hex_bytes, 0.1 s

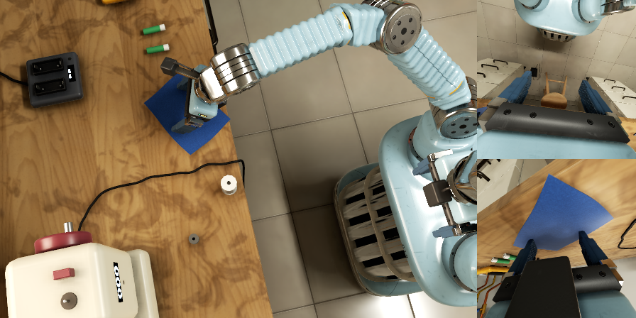R -124 901 363, -51 86 4, -8 0 -100, 86. L 314 740 135, 0 100 0, 21 0 -98, 94. Camera 920, -1 96 27, 100 1 0

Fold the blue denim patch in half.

8067FA80179881B75515D800800800800800800000
